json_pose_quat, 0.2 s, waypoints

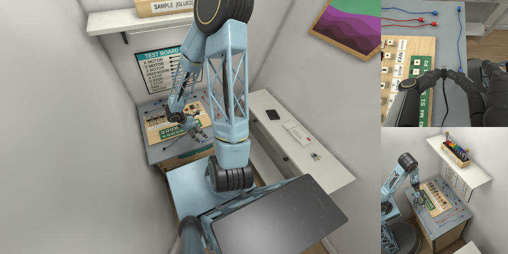R 442 -45 127, 0 -54 -84, -100 3 -2, 9, tips 0 -18 176, 30 95 176, 0 14 178, -30 95 176. Base. Camera 5 178 899, 50 -20 -84, -37 -93 0
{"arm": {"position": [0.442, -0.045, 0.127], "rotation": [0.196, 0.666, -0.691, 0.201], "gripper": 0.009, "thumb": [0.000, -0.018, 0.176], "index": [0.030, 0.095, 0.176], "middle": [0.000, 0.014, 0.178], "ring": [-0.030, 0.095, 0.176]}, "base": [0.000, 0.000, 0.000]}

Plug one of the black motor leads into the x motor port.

{"arm": {"position": [0.459, -0.022, 0.137], "rotation": [0.151, 0.677, -0.703, 0.157], "gripper": 0.000, "thumb": [0.000, -0.001, 0.169], "middle": [0.000, -0.012, 0.165], "ring": [-0.030, 0.094, 0.176]}}
